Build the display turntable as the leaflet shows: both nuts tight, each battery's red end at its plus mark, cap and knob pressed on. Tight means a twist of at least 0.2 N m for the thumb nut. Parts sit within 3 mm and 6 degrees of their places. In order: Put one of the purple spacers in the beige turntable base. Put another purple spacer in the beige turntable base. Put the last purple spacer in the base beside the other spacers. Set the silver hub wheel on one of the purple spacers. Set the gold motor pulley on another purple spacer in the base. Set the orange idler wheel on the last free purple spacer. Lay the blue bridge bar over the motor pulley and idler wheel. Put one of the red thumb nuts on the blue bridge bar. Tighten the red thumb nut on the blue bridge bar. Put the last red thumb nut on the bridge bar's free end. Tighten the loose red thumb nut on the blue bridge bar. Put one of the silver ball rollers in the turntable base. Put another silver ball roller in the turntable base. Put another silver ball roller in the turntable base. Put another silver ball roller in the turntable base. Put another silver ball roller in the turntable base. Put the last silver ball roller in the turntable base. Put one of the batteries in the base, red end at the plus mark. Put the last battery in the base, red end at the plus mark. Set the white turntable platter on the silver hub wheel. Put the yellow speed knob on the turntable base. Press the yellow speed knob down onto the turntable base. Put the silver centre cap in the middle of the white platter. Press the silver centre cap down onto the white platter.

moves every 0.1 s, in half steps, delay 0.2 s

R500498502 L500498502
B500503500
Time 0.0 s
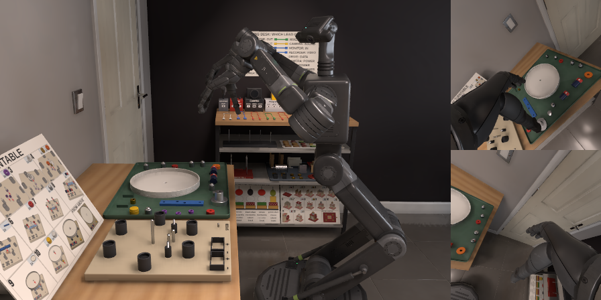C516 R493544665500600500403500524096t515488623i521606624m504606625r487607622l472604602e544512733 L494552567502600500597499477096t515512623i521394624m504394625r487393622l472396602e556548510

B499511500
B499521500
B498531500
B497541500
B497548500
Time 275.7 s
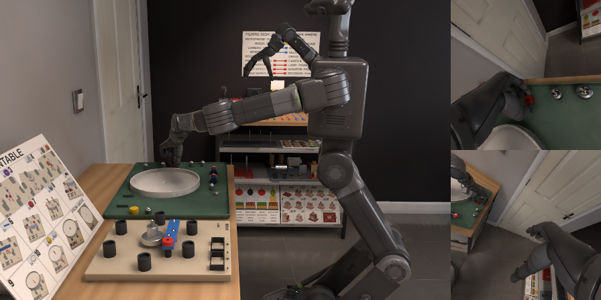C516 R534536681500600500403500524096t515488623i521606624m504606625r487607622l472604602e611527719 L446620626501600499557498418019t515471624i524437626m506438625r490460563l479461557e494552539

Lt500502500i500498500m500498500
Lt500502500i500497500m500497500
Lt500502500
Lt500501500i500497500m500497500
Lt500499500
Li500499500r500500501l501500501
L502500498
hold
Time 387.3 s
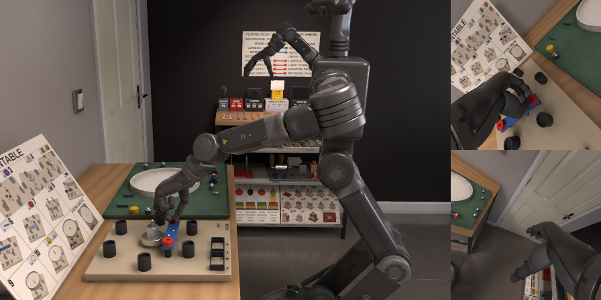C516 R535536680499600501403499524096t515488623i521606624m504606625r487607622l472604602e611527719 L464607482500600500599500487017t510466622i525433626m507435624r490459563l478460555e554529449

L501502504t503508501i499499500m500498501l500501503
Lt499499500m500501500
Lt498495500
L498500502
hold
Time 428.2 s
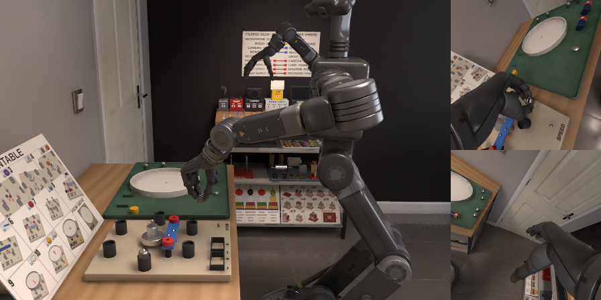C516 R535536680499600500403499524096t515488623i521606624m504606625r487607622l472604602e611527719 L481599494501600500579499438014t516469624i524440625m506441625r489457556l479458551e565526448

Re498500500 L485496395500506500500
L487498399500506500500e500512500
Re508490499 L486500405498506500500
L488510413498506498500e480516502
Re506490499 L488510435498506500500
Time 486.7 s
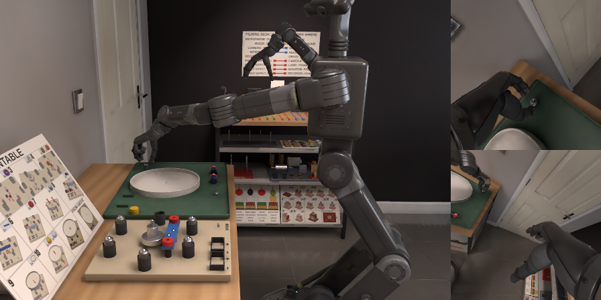C516 R534536681500600500403500524096t515488623i521606624m504606625r487607622l472604602e611527719 L418613621493600503595507468030t515476624i524430626m506431625r490460566l479461560e498550556

L502504500
L502510502
L500512502
L500514500
L502514500
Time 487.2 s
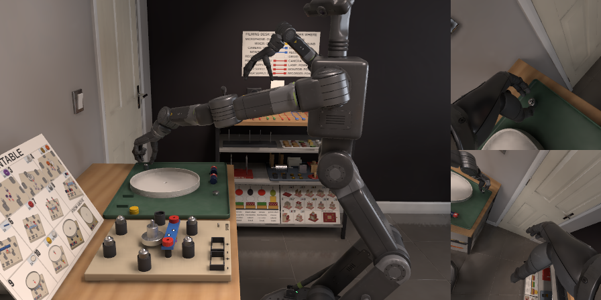C516 R534536681500600500403500524096t515488623i521606624m504606625r487607622l472604602e611527719 L418615622494600503595507468030t515476624i524430626m506431625r490460566l479461560e499551558

L502514498
L502510498
L502506498
L502502498
hold
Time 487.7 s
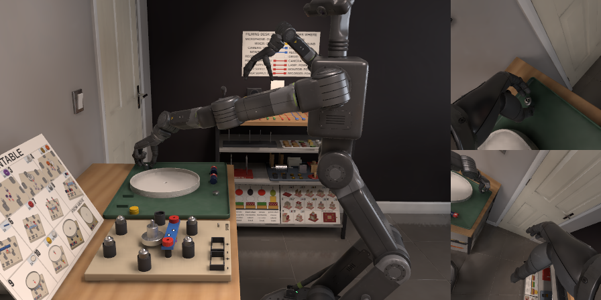C516 R534536681500600500403500524096t515488623i521606624m504606625r487607622l472604602e611527719 L418618622494600503595507468030t515476624i524430626m506431625r490460566l479461560e500553560

hold
hold
L503498495t500496500i500506500m500505500
L505498493
Lt500496500i500507500m500505500
Lt500496500i500507500m500505500
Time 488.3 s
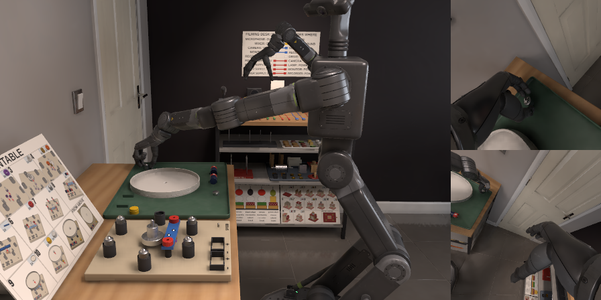C516 R534537681500600500403500524096t515488623i521606624m504606625r487607622l472604602e611527719 L418619622493600503595507468023t515473624i524435626m506434626r490460566l479461560e500553559

Lt500496500i500507500m500505500
Lt500499500m500506499
Lt500497499i499503499m500502499
Lt501490497i499505498m500503498r500500498l500500498
Lt502483495i499507497m500505497r500500497
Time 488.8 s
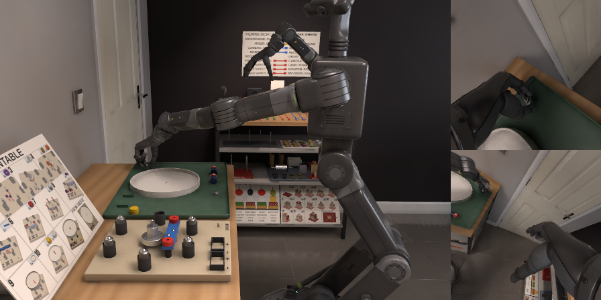C516 R534536681500600500403500524096t515488623i521606624m504606625r487607622l472604602e611527719 L419619622493600503595507468016t515472625i524441626m506440626r490460566l479461560e500553559

Lt502483495i499508497m500506497r500500497l501500497
Li498509497m500507497r500500497
L502492498r500500497l501499497
L500486498r500500497
L499476496r500500497l500500498
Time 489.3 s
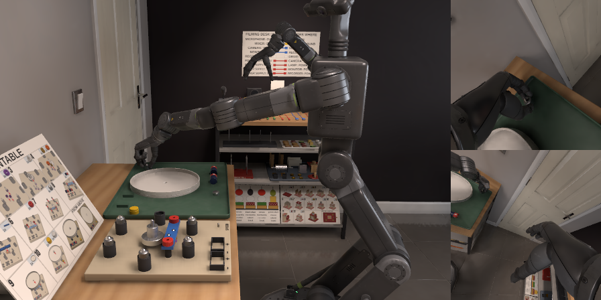C516 R534537681500600500403500524096t515488623i521606624m504606625r487607622l472604602e611527719 L419619622494600503595507468014t515470624i524442626m507440625r490460561l479461556e500553559

L503466493r500499497l500500498
L507456480
L513454461e471474422
L519456436r500499498l500499498
L523464416
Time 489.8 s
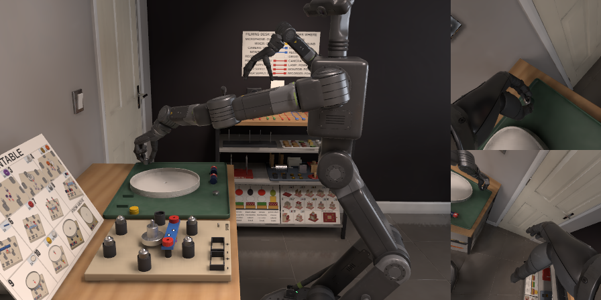C516 R534537681500600500403500524096t515488623i521606624m504606625r487607622l472604602e611527719 L419610618493600503595508468014t515470624i524442626m507440625r490459558l479460553e495549548

L527466403
L532470398r499498499l500499499
L532476396e507482385
L529484395500502498500
L526492398
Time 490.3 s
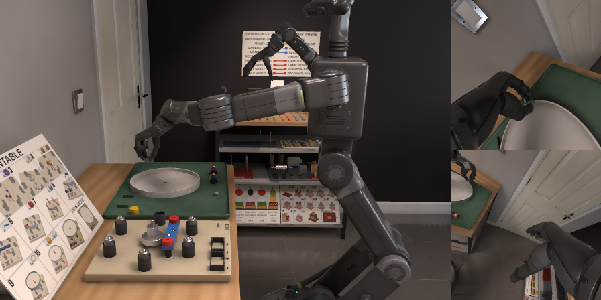C516 R534536681500600500403500524096t515488623i521606624m504606625r487607622l472604602e611527719 L426602594493600503595508469014t515470624i524442626m507440625r490457555l478458551e493544517

L523494394
L525494394500502498500e533486404
L529496395
L534496396500502498500
L534496398
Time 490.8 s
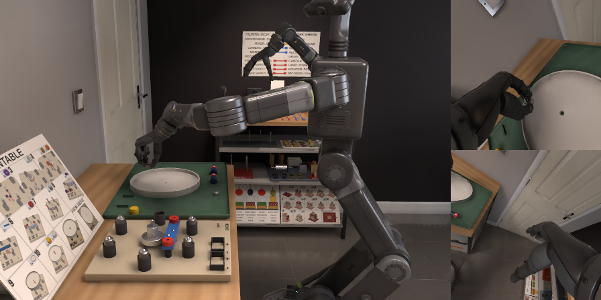C516 R534537681500600500403500524096t515488623i521606624m504606625r487607622l472604602e611528719 L433601568493600502594507467014t515470624i524442626m507440625r490457555l478458551e500542492

L532498398500502498500
L530498399e557482426
L529498395500502498500
L528496397
L528496397500502498500t503484496
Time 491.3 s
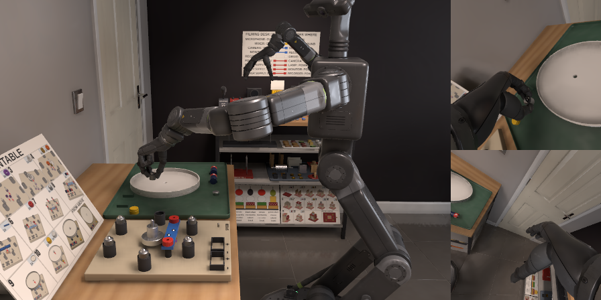C516 R534536680500600500403499524096t515488623i521606624m504606625r487607622l472604602e611528719 L441601541494600503594506466014t515470624i524442626m507440625r490457555l478458551e515538471

L529496395
L529496395500502500500
L529496395500502500500
L528496397
L526496402
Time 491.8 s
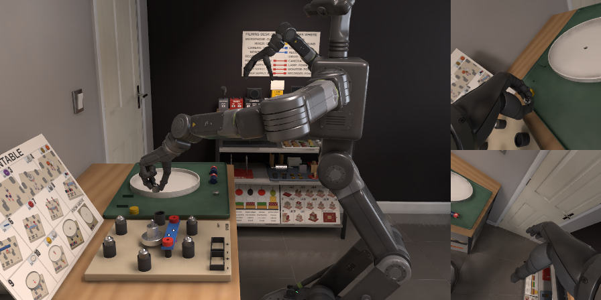C516 R534536680500600500403499524096t515488623i521606624m504606625r487607622l472604602e611528719 L448600514494600503593506464014t515469624i524442626m507440625r490457555l478458551e534534457

L521500419
L512508445
L505516471
L500520490
L500518498
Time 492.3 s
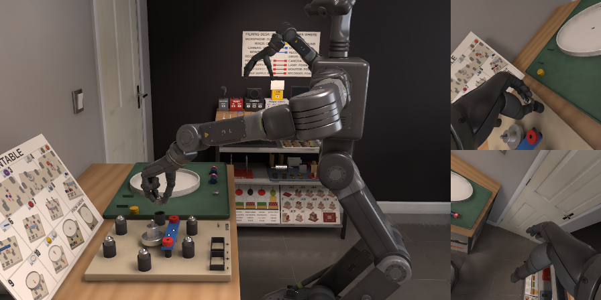C516 R534536680499600500403499524096t515488623i521606624m504606625r487607622l472604602e611528719 L453601496494600503593506464014t515469624i524442626m507440625r490457555l478458551e545532452

L498514500
L498508502
hold
L500500502
hold
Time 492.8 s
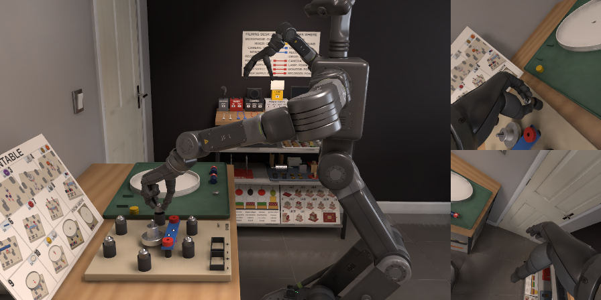C516 R534536680499600500403499524096t515488623i521606624m504606625r487607622l472604602e611528719 L453605495495600503593506464014t515469624i524442626m507440625r490457555l478458551e544533452

hold
hold
hold
L498500502
L497500505
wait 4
L500500500
L500502502t503484495m499506498
L500506502
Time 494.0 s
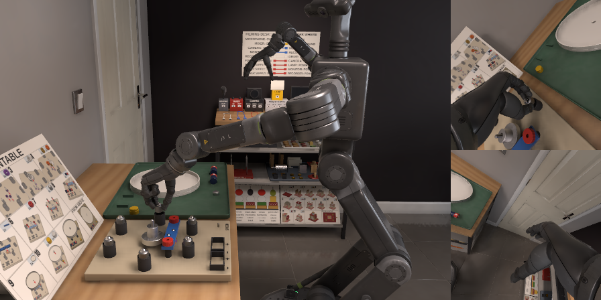C516 R534536680499600500403499524096t515488623i521606624m504606625r487607622l472604602e611528719 L453605496495600503593506464014t515469624i524442626m507440625r490457555l478458551e543533453

L500506502
L498506500
L500506500
L500504500
L500504500t501485495i499508497m500506498
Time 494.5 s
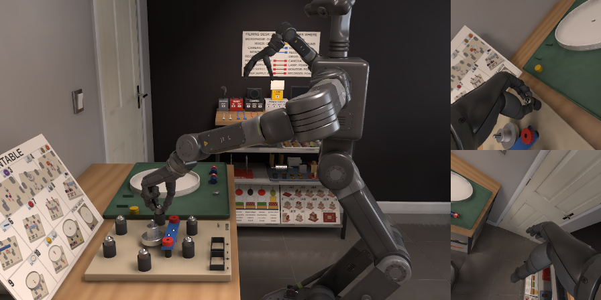C516 R534536680499600500403499524096t515488623i521606624m504606625r487607622l472604602e611528719 L453607496495600503593506464010t516467624i524443625m506441625r489456555l478458551e543533453

Lt501490497i499506498m500504499
Lt501488497i499507498m500505499
Lt501487496m500506498
Lt501485495i498508497
Lt501488496i498506498
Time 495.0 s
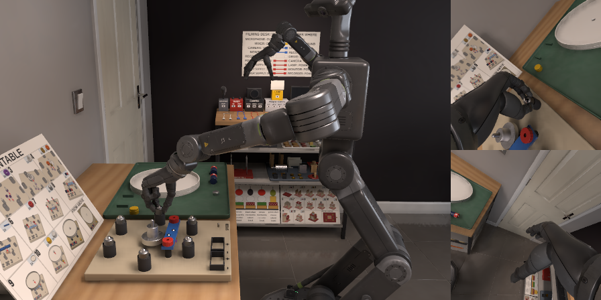C516 R534536680499600500403499524096t515488623i521606624m504606625r487607622l472604602e611528719 L453607496495600502593506464010t516467624i524443626m506440626r489456555l479458550e543533453

hold
hold
Lt500494498i499503499m500503499
Lt500500501i500501500m500501500
Lt500501500i500499500m500499500
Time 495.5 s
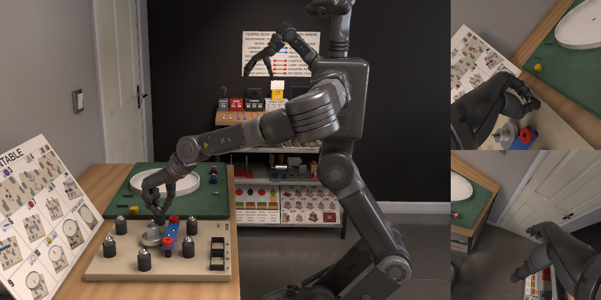C516 R534536680499600500403499524096t515488623i521606624m504606625r487607622l472604602e611528719 L453607496495600503593506464010t516467624i524443626m506441626r489456555l479458550e543533453

L498500502t500501500i500498500m500498500
Lt500501499i500498499m500497499
Lt500502500i500497500m500497500
Lt500508500i500489500m500492500r500502504l500501503
Li500490500r500501504
